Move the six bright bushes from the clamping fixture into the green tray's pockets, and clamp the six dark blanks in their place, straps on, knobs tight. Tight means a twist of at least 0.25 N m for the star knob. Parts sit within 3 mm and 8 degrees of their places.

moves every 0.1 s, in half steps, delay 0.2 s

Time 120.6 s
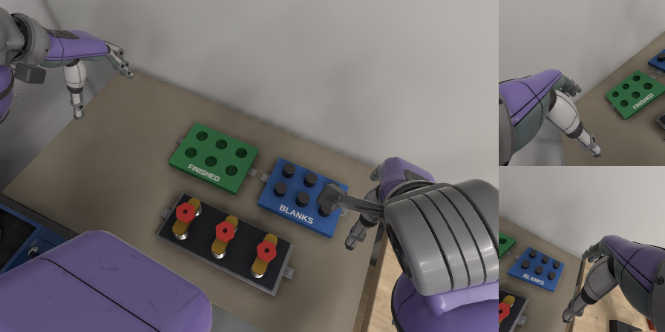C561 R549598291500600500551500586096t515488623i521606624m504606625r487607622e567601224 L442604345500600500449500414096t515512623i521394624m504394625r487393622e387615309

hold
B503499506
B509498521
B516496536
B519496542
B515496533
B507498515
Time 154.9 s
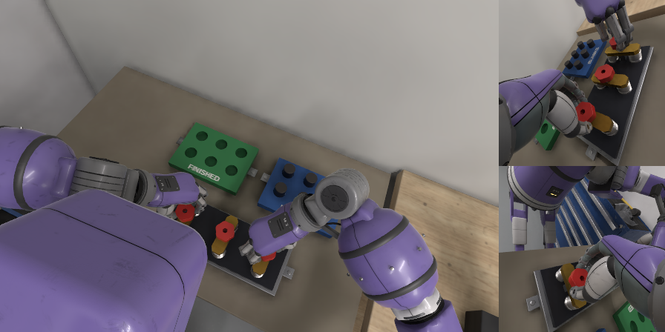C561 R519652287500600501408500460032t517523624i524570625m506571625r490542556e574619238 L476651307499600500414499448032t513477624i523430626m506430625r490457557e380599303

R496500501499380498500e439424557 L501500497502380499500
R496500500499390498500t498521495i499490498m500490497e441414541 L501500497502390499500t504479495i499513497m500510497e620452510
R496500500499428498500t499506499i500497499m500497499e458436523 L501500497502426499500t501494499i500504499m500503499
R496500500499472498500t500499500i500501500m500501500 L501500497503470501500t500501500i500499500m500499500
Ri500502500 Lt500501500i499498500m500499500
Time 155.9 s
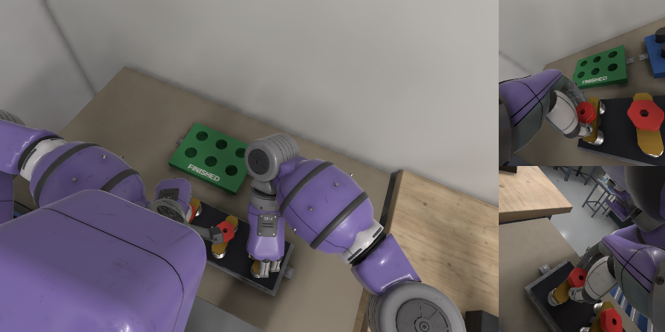C561 R519651287500600500497500400039t518520625i524573625m506573626r490543556e558602254 L476651307499600501511501401039t513481624i523426626m506427625r490457557e410592310

R500500500500530500500i500502500r500498506e505476485 L500502500498532501500t501502500i500498500r500501506
R500500500500578500500t499500500r500499504e523478467 L500502500497580499500r500501504
R500498500500610500500r500500503 L498500501499608498500r500500503
R502498499500616500500 L498498501500614500500e378554480
R502500499500612500500 L500498500500612500500
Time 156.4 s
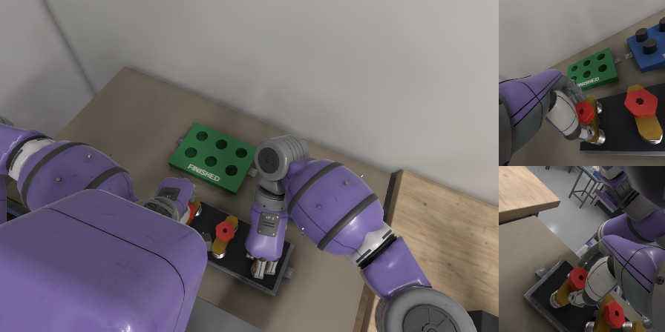C561 R519652287500600500471500404052t516513625i524580625m506580626r490540564e560599251 L476652306499600499484499401052t515486624i523420626m506420626r490460564e402594310

R502500499501606502500 L500498500499606498500
R502498499501598502500e549518422 L500500500499598496500i500501499e447536480
R502498499501596502500 L501500502499596496500
R502500499501598502500 L501498502499596498500m501501500
R500500500501598502500e523486418 L501498502499598498500e519550520
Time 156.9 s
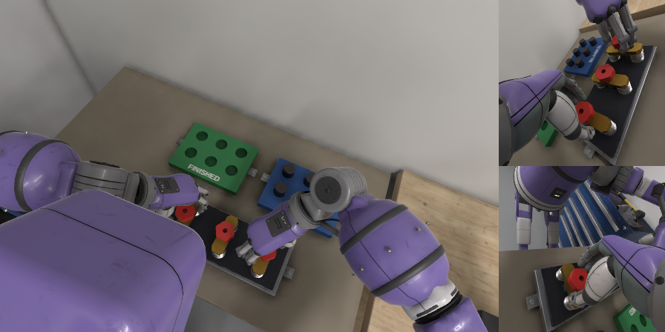C561 R519651287501600500404501473052t515513625i524580625m506580626r490540566e574601233 L475652306499600500408499460051t515486624i523420626m506420626r490460566e379607305

R500500500501602502500 L501500502499602498500
R500498500503600501500e501464433 L500502500497600499500
R499498498503592501500 L500500500500592500500
R499498498501582502500e498482468 L500500500500584500500
R499498498500580500500e504508490 L500500500501582502500
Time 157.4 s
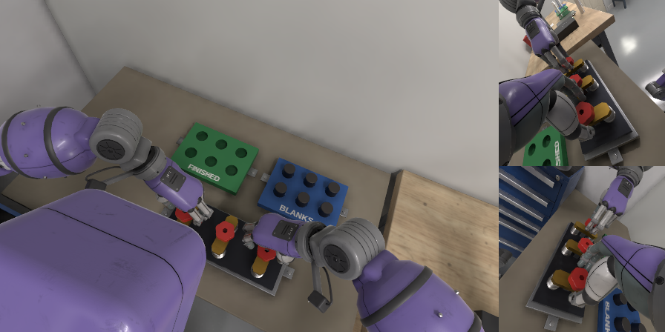C561 R519652287501600499420501560052t515513625i524580625m506580626r490540566e579597213 L475652306500600500412500548051t515486624i523421625m507420626r490460566e384617310

R500500500500584500500e504516511 L503500501501582502500
R500500500502588499500e502516532 L502500499501586502500e578496518
R499500503502592499500e496516560 L500502500501592502500
R499500503500604500500e481512592 L500502500501604502500e592490509
R499500503500618500500 L502502499501616502500e589462503
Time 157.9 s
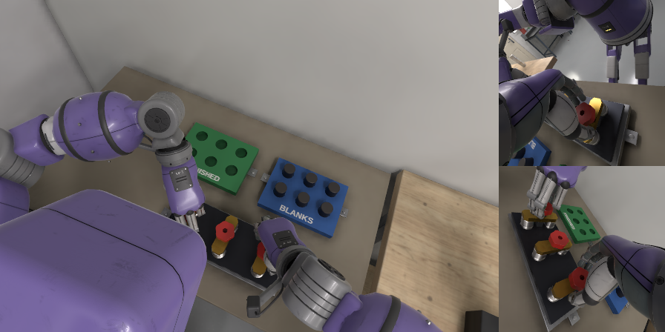C561 R519652287500600499485501599052t515513625i524580625m506580626r490540566e579597212 L475651306501600500471500596051t515486624i523421625m507420626r490460566e403618316

R501500502500622500500 L500500500503620501500e581428492
R500498500501606497500t500505500i500496500m500495500 L498498501503606501500t500495500i500504500m500505500e562418484
R499500498499558496500t500510500i500490500m500489500 L498498501501558502500t500490500i500510500m500510500e533446487
R500502500499504498500t500512500i500488500m500487500 L501500502501502502500t500488500i500512500m500512500e507464491
R500500500498440501500t500511500i500489500m500494500 L501500502503440501500t500493500i500510500m500506499e465474494
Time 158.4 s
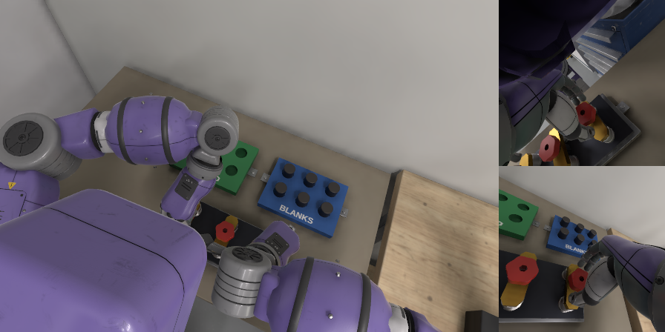C561 R519651287499600501575500566050t515514625i524579625m506579626r490540566e567592237 L475652306501600499565500576049t515485624i523422625m507422626r490460566e423606316

R497500499498398501500t500503499i500499500m500498499 L500498500502398499500t501499500i500501500
R497500499500386500500t501515496i499495498m500493496r500500498 L498500501500386500500t504487497i499505498m499507497r500500498
R499500498500386500500t502525492i498489496m500487494r500500497 L498500501500386500500t505475493i498510497m499512496r500500497e407504494
R499500498502392499500t502528491i498486496m500485494r500500497 L498498501500392500500t505470491i498513496m499514495r500500497
R499498498503400501500t501529490i498485496m500483494r500500497 L497498499499398498500r500500497e408492479
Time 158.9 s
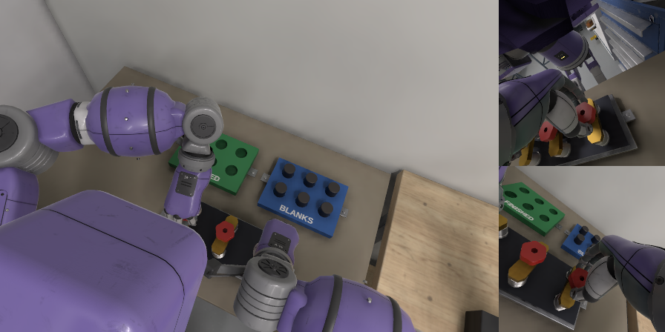C561 R519651287500600499531501595035t516522625i524571626m506572626r490540565e576599224 L476652307500600500518500598035t513480624i524430625m506430625r490460565e414602315

R498500501501404502500r500500497 L497498499499402498500t505470491i498515496m500515495r500500497
R498500501501404502500r500500497 L497498499499402498500
R500498500500402500500r500500497e503540523 L497498499499400498500t506470491r500499497e420514472
R500498500500400500500e499546546 L497498499499400498500
R500500500500398500500m499484495r500501498 L497498499499398498500
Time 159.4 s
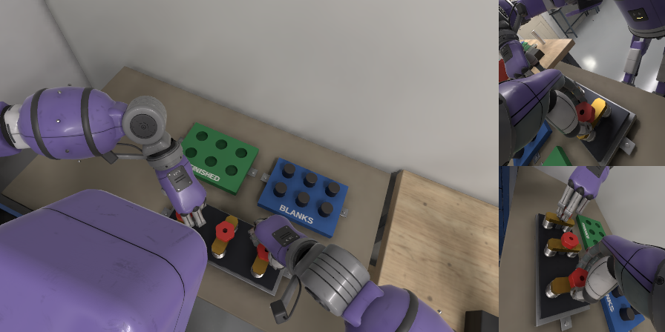C561 R519652287500600500441500581033t516523624i524570625m506571625r490540560e582610212 L476652307499600501431499572032t513478624i523430625m506431625r490460561e391601309

R500500500500402500500 L497498497500402500500r500499498
R498500501500412500500 L499498496500412500500
R498500501500414500500t500529491r500501499 L499498496499414498500e489490489
R498500501499412498500 L498498494499412498500i499516496r500499499e503514507
R498498501499410498500e461488574 L499498496500410500500e522520523
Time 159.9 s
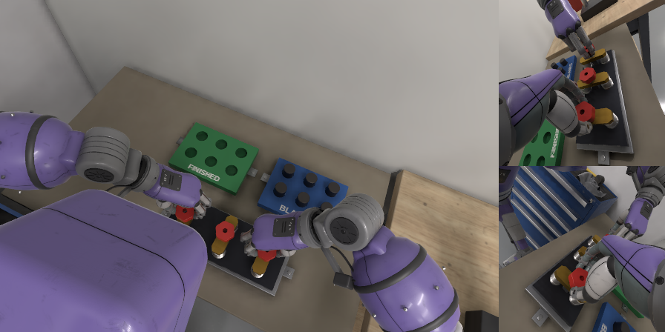C561 R519651287499600500400499507033t517523624i524570625m505571625r490541557e579619227 L476652307499600500400499493032t513478624i523430625m506430625r490458557e378597301

R498498501501406497500t499529491r500501499 L499500496500406500500e551520536
R498500501501394497500e447482577 L499498496502394499500e580508544
R496500501501382497500e442456570 L500498496502382499500
R498500501501378497500e437420557 L501498497502378499500
R498500501500394496500t498520495i499491498m501490497e445420539 L501498497502392499500t504481495i498511497m499511496e615450508
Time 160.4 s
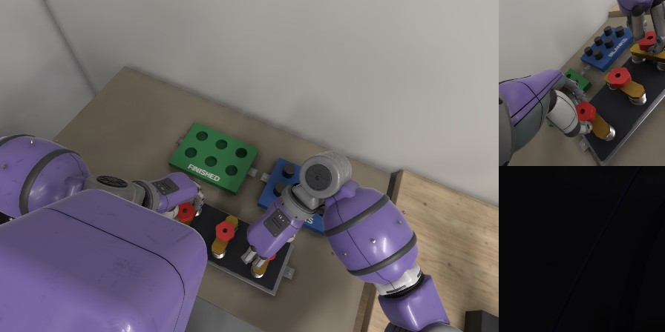C561 R519651287499600500430499429033t517522624i524570625m505570625r490543556e569617246 L475651307499600499440499420032t514477624i525429625m507430625r490457556e387600307

R498498501500434496500t499505499i500498499m500498499e463448521 L501498497502432499500t501495499i500502499m500503499
R498498501501472497500t500499500i500501500m500501500 L502498499501472502500t500501500i500499500m500499500
Rt499499500i499501500m499501500 Lt500501500i500499500m500499500
Rt499498500i499501500m500501500 Lt501501500i500498500m500498500
Rt499498500i499502500m500502500 Lt501502500i500498500m500498500
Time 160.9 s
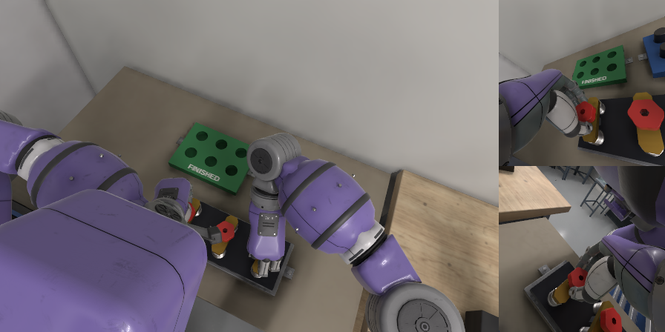C561 R519651287499600500497500400036t518521624i525572625m505572626r490543556e558604254 L476651307500600500511500401035t513479624i525428625m506429626r490457556e410592310

R502500499t498493500i500506500m500506500r500499502 Lt501507500i500494500m500494500r500501502
R502500499499500498500i500509500m500507500r500499505 Lt501508500i499493500m500493500r500502506
Ri500505500m501505500r500499505 Lt501505500i499495500r500503507
R500500500500530500500t499499500i500501500r500499506e506480487 L500500500500530500500r500502506
R500500500500578500500r500499505e525474464 L500500500499578498500r500501504
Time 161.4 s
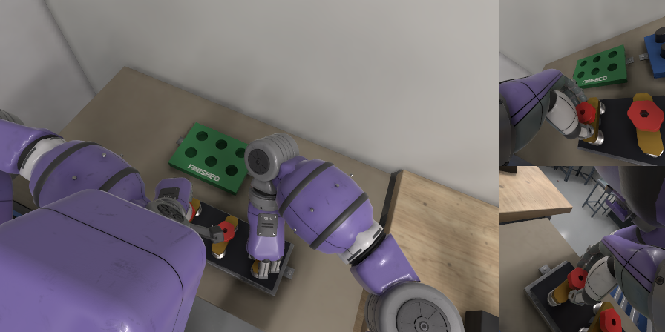C561 R519651287500600500498500400049t516515624i524579625m505578626r490542558e558603255 L476651307499600500511500401048t514485624i524422625m506422626r490458559e410591310

R500498500500610500500r500499504 L497500499499610498500t500499500
R502500499500618500500 L497500499500618500500
R502502499500612500500 L500500500500612500500e395556475
R502500499500608500500 L501500502499606498500
R502498499501604502500 L499498503499602496500
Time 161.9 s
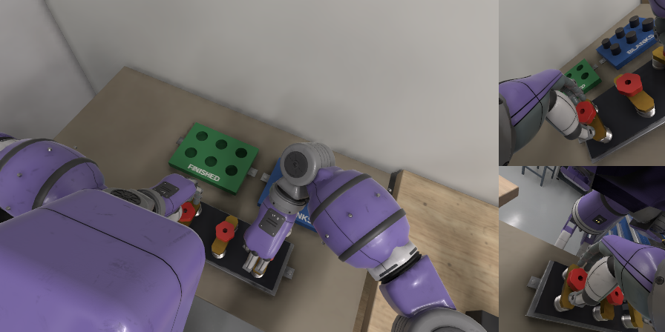C561 R519651287501600500435500424051t516514624i524580625m506580626r490540565e566601245 L475651306499600500445499416051t515486624i524420625m506420626r490460565e390600308

R502498499501600502500 L498498501499600496500e467528487
R502500499501598502500e534504418 L500500500499600498500
R500500500501598502500 L503500501499596498500e519546520
R500500500501602502500 L503500501497600499500
R500498500503600501500 L500502500498600501500
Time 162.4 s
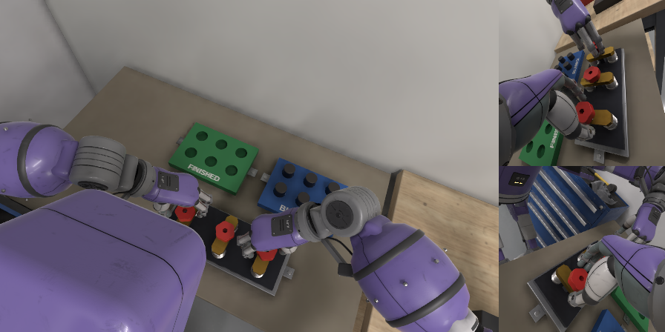C561 R519651287501600500400501509051t516514624i524580625m506580626r490540566e577602224 L475651306499600501400499496051t515486624i524420625m506420626r490460565e378609305

R499498498503592501500 L500500500500592500500r500500501
R499500498501586502500e499484470 L502500499500588500500
R499500498500584500500e501502493 L502500499500584500500
R500500500500584500500e503516514 L503500501500586500500
R498500501502586499500m500499499e500518537 L500502500501586502500m500501500e579496516
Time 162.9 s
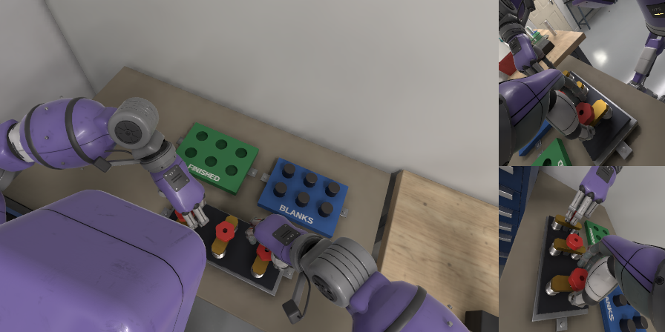C561 R519651287500600500443500582051t516514624i524580625m506580626r490540566e579596210 L475651306500600500432500573051t515486624i524420625m506420626r490460566e391618313

R499498503502566499500t499506500i500494500m500493499e499516541 L500500500501564502500t500494500i500506500m500507500
R501498502502536499500t500512500i500488500m500488500 L500498500501534502500t500488500i500512500m500512500
R500500500500488500500t500512500i500488500m500488500e508528499 L500500500501486502500t500488500i500512500m500513500
R499500498498438501500t500504500i500496500m500499500 L500500500501440502500t500501500i500505500m500506500
R499502498498412501500t500510498i499498499m500496498r500500499 L500500500501412502500t501494498m500504498r500500499e424494483
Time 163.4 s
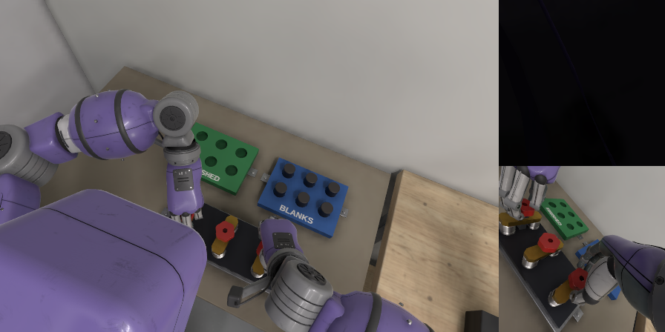C561 R519651287500600500501500600040t515519625i524574625m506573625r490540566e579600216 L475651307501600500487501599040t515481625i524426625m506427626r490460566e407618317

R500502500500404500500t501521494i498492498m500490496r500500497 L500502500500404500500t503481495i499507498m500509496r500500497
R501500502500404500500t501527491i498487497m500486495e505540513 L498502501502404499500t504470492i498512497m499513495
R501500502501402502500r500500497e500552539 L498500501500400500500t504468490i498513496m499515494r500500497
R501500502501396502500t501529490i499485496m499483494r500500497 L500500500499394498500i498514496m499516494r500500497
R501500502500390500500t501529491 L500500500501390497500r500500497
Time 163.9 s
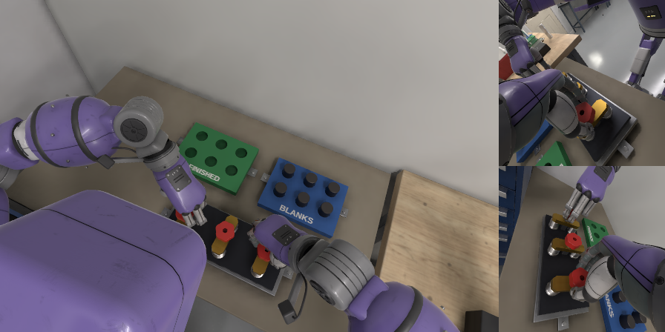C561 R519651287501600499434501575033t516523624i524571625m506571625r490540563e582610213 L476651306499600501424499565034t514479624i524431625m506430626r490460564e389617312

R499500503500394500500t500528491i498485496r500500497 L500500500501394497500r500500497
R499500503500398500500e469508585 L500500500500398500500t504470491r500499497e485470489
R498500501500400500500r500501497 L498500501500400500500
R498500501499398498500e454488585 L498502501502400499500
R498500501499396498500 L497502499502396499500r500499498
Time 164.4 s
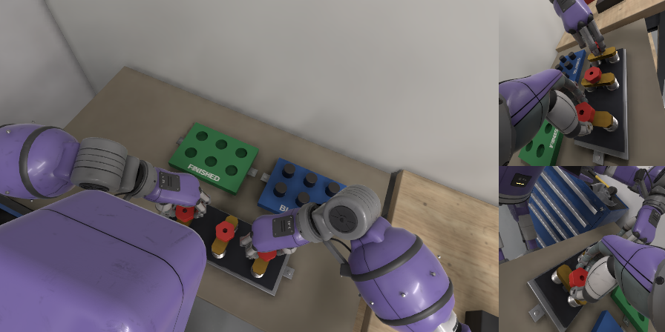C561 R519651287500600501401500490033t517523624i524570625m505571625r490540559e578618231 L476651306499600500403499476033t514478624i524431625m506430625r490460559e378611305

R498500501499390498500r500501499e445484578 L499500498500390500500e591454528
R498500501499384498500e441454569 L500500500500384500500e615448525
R498496501500382496500e437416553 L500496500501382502500r500499499
R497494499500408496500e450420531 L499496498503408503500
R497494499499452498500 L499496498503452503500
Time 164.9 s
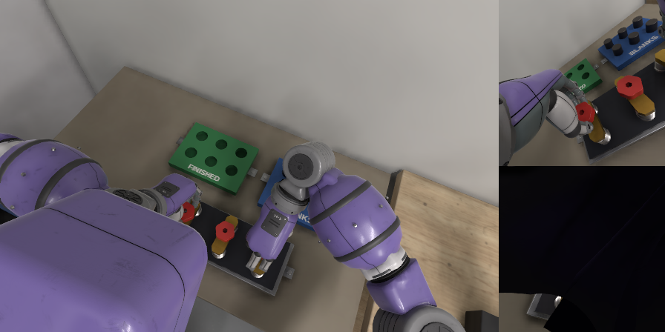C561 R519651287498600500455500411033t516523624i524570625m505570625r490542556e565613250 L476651307500600499468499405033t515478624i524430625m506430625r490458557e396600311

Rt499529490r499501499
Lt502474493i498513497m500515495r500499500
Lt502479495i499510498m500512496
hold
R499496498t500527492i499488497m501486495 L500498500500500500500t501480495m500511496
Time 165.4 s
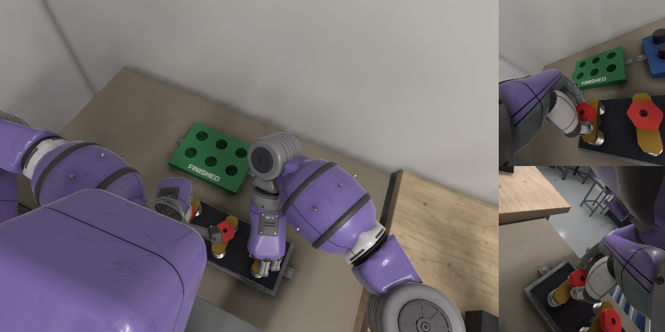C561 R519651287499600500495500400033t515522624i524569625m505570625r489543556e559604254 L476651307500600500509500400033t515478624i524430625m506430626r490457556e410595312

R500486500t499524494i499490498m501488496e495482498 L497486499t501483496i499508498m500510497
R499476498501504497500t499521494i499491498m500489496e491466495 L496474500500504500500t501484497i499507498m500509497
R506468493501520497500t500519495i498493498m500490496e502462482 L487468501500520500500t501486497m500508497
R517470484499540498500t502518496m500489497e521474466 L478470504500544500500t501487498i499506499m500508498
R533488474500568500500t503517497i499494499e549492440 L460490507500574500500i499505499m500507498
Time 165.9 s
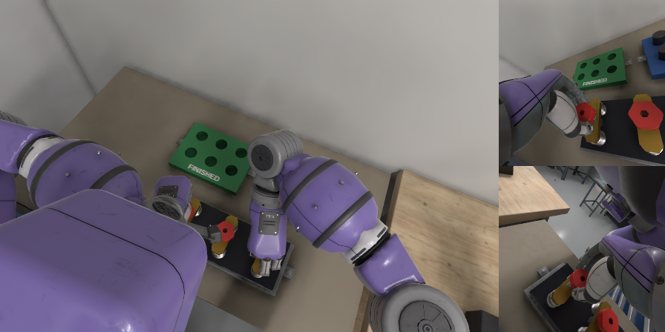C561 R519648287500600500494500400033t512522624i524569625m507571625r489543555e558600254 L475648307499600500508500400034t515479624i524430625m506430626r490457556e409594311

R542510464500588500500t503516497m499490497e568508417 L445510507500594500500t501485497i499506499
R548522459500594500500e572514400 L436520508499598498500t501484497m500508498
R548524459500588500500i499494499e564518395 L436522508497594499500t501483496i499507498m500509497
R548524459500582500500t502516496 L437524510498590501500
R546522460499578503500 L440522511500586500500
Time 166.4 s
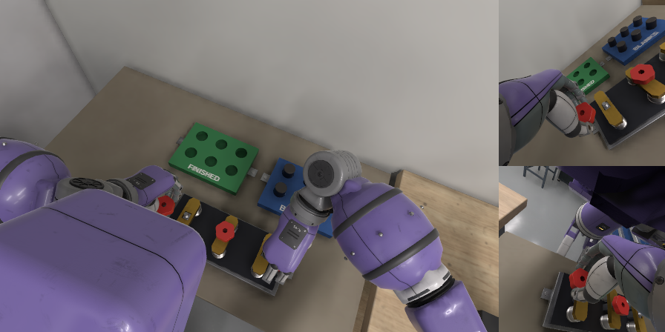C561 R528647280500600500436501423034t514522624i524570625m506571625r489543555e571598236 L464647308499600500444500417034t515480625i524430625m506430626r490457556e376606303

R544522463501578502500e539546388 L442522512499584498500
R539530467500580500500e529554389 L450532509499588498500
R535538473500586500500t501515497m500491497e518548387 L456544509500594500500t501485497
R523550482500580500500e508540400 L470554506500588500500
R512560491500570500500e500532425 L486560503500578500500
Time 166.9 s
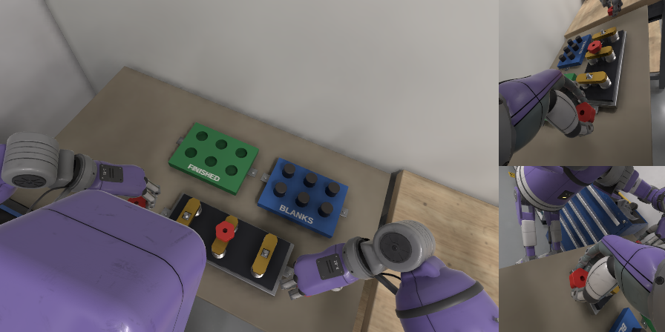C561 R539654270500600500401500488034t514522624i524570625m506571625r489543555e583609206 L449653310500600500401500484034t515479624i524430625m506430626r490457556e356619286

R503556497498546501500 L496556501500550500500
R501544497501520502500 L501542502500522500500
R499532498 L500530500i499506499m500508497
R497522499t502513498i499495499m500492498 L499524498t500490498i499504499m500506498
R498512501500500500500t501506499i499498499m500496499 L500516500501502502500t500496499i500502499m500503499
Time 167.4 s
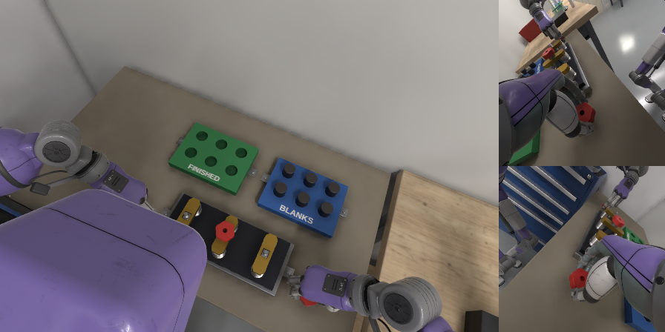C561 R543668267500600500408500540034t514522624i524570625m506571625r489543555e583617190 L445667311500600500408501539034t515479624i524430625m506430626r490457556e359622290

R500506500500502500500t499500500i500501500m500501500 L500506500501504502500t500501500i500500499m499500500
R500502500500504500500t499499500 Li500499500m500499500
Rt500499500i500502500m500502500 Lt500501500i500498500m500498500
Rt500498500i500502500m500502500 Lt500501500i500498501m500497500
Rt500496500i500504500m500504500 Lt500503500i500496500m500496500
